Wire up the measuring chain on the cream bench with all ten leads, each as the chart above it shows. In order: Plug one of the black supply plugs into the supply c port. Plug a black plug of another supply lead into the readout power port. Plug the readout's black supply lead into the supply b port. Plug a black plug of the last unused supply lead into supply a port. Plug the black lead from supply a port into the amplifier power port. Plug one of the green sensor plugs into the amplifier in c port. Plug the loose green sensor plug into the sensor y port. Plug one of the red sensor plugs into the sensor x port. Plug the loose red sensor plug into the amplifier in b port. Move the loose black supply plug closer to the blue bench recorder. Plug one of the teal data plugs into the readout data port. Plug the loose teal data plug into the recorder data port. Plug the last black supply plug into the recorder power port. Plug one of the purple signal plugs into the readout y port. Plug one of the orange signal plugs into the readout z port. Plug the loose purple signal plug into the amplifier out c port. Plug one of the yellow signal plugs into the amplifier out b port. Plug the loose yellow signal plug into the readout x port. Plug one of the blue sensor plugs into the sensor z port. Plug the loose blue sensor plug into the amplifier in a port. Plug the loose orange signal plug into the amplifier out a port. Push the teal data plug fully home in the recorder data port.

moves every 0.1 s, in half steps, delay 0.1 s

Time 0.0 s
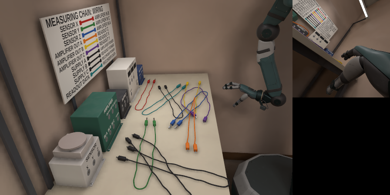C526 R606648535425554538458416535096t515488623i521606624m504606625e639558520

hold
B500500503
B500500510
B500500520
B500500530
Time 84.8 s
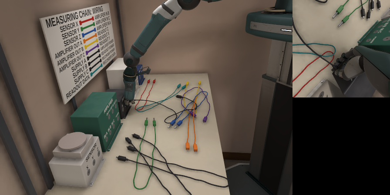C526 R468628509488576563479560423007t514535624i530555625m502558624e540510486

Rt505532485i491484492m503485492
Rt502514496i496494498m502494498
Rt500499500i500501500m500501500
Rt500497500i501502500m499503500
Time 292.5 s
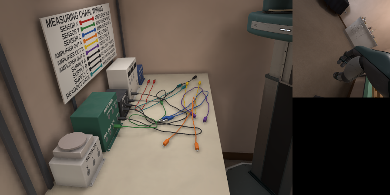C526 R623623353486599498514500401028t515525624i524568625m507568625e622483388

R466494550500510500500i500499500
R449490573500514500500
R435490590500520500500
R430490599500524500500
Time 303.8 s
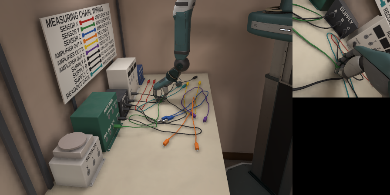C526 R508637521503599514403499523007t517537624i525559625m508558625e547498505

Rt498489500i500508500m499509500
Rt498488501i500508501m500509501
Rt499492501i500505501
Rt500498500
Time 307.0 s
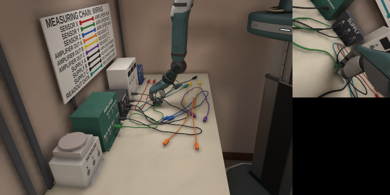C526 R502637509501599514401499513004t520537624i516559626m501552624e544498497

R487500476500494500500t500536481i504476490
R493500485
hold
hold
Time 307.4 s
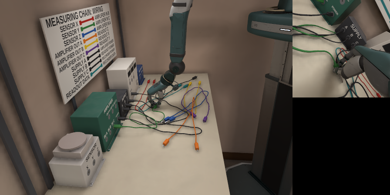C526 R500637506501599514401499510004t522536624i520559627m501552623e544498495

hold
hold
R500504500t500536481
Rt499531485i499478491m504490494
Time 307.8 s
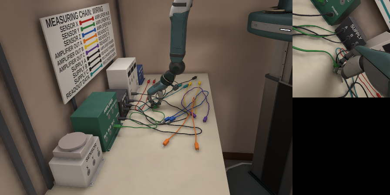C526 R500637506501599514401499510004t523536624i521559627m502551623e544498495

R500494500t494511495i501493496m504502499
R498478499t492491500i504508499m502515502
R496464501t490486501i505512500m500516502
R496460501t492485501i503513500m500518502
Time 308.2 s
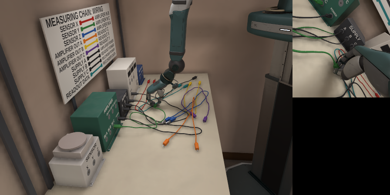C526 R499632506501599514401499510020t517530624i523566626m506564624e544493495

R493464502t497491501i501507500m500509501
R496474501t500497500i500502499m500503500
R498486499t501501500i500499500
R500494500i500499500
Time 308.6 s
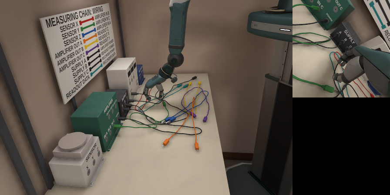C526 R498626506501599514401499510036t515522625i524572625m506572625e545488494

hold
hold
R520496505500502500500t500504500i500496500m500495500
R541494510499506497500t501510498i499495499m500496499
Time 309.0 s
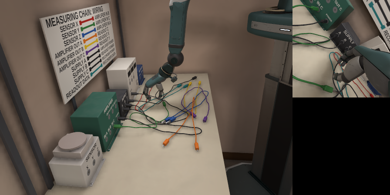C526 R500626507501599514401499511032t515523625i524571626m506571625e545487495

R555500513499508497500t500503500i500497500m500496500
R557510513500506500500t501511498i500495499m500495499
R547518512500506500500t500498500i500501500m500501500
R533522509i500501500m500501500
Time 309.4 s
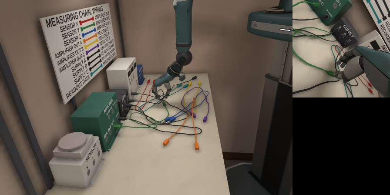C526 R511628509502599514401500516018t516532623i524566625m506566624e546487499

R519516507500502500500t499494501m500501501
hold
hold
hold
R492504493500498500500t500499500m500501500
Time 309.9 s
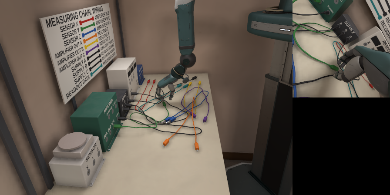C526 R514630510502599514401500517026t515526624i524567625m506567625e546489500

R484512486500496500500
R486522487500496500500
R491528490
R494528498
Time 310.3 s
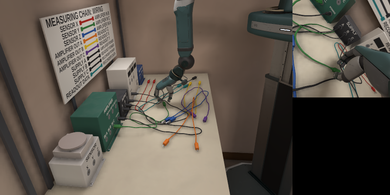C526 R511633508502599514401500515027t515526624i524567625m506568625e545493498

R497524508
R499514515500502500500
R499508516500504500500
hold
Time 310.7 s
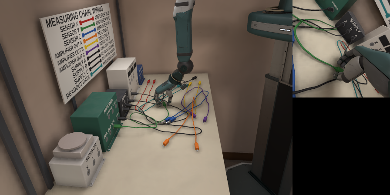C526 R511637509502599514401500516027t515526624i524567625m506568625e545497499

R500502506i500502501
Rt500505500i500498501m500495500
Ri500497501
Rt500505500i500496500m500495500
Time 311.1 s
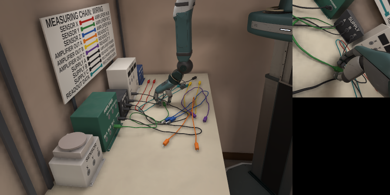C526 R510637510502599514401500517022t515528624i524565625m506565626e545497500

Rt500504500i500494500m500495500
Rt500504500i500494500m500495500
Rt500504500i500494500m500494500
Rt500499500i500493500m500500499
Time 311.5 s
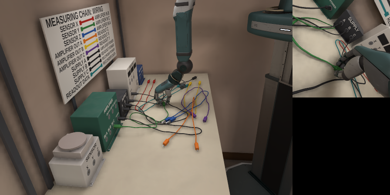C526 R510637510502599514401499517013t515532625i524560626m506560626e545497500

Ri500493499
Rt500508498i499496498m500495498
Rt502523492i498490495m500488495
Rt504535484i496485493m499483492
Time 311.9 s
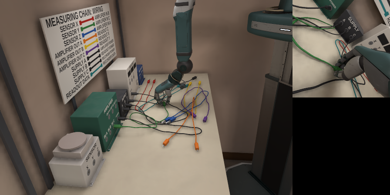C526 R510637510502599514401500517010t515532625i524556625m506559625e545497500

Rt505538481i496482491m498481490
Rt505537482i496482492
hold
hold
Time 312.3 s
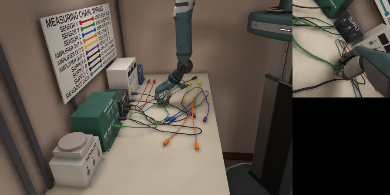C526 R510637510502599514401500517008t515534624i523555625m510557624e545497500

hold
R501502492500498500500
R501500484500496500500
R501500479501496498500
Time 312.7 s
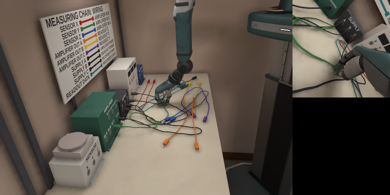C526 R510637509502599514401500516008t514533624i522555625m510557624e545497499

R500498477500494500500
R500498477500494500500
R498498480t507537481i498483492m495482490
hold
